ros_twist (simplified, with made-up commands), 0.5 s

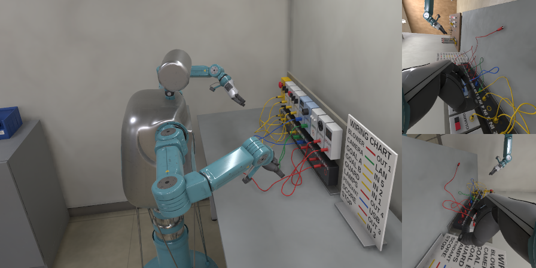R 436 -320 234, 67 6 -74, -8 100 0, 15, tips 17 26 106, 17 68 108, 6 43 74. L 440 341 228, 67 0 -75, 0 100 0, 11, tips 17 -28 107, 17 -66 108, 6 -43 75. Base. Camera 130 -1368 921, 4 90 -44, 99 -9 -9

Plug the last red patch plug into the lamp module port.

right_twist: {linear: {x: -0.043, y: 0.178, z: 0.025}, angular: {x: 0.00, y: 0.02, z: 0.66}}
right_gripper: {position: 0.010}
right_thumb: {thumb_x: 0.000, thumb_y: 0.004, thumb_z: 0.000}
right_index: {index_x: 0.000, index_y: -0.004, index_z: -0.001}
right_middle: {middle_x: 0.000, middle_y: 0.000, middle_z: 0.000}
left_twist: {linear: {x: 0.000, y: 0.000, z: 0.000}, angular: {x: 0.00, y: 0.00, z: 0.00}}
left_gripper: {position: 0.011}
left_thumb: {thumb_x: 0.000, thumb_y: 0.000, thumb_z: 0.000}
left_index: {index_x: 0.000, index_y: 0.000, index_z: 0.000}
left_middle: {middle_x: 0.000, middle_y: 0.000, middle_z: 0.000}
cmd_vel: {linear: {x: 0.000, y: 0.000}, angular: {z: 0.000}}
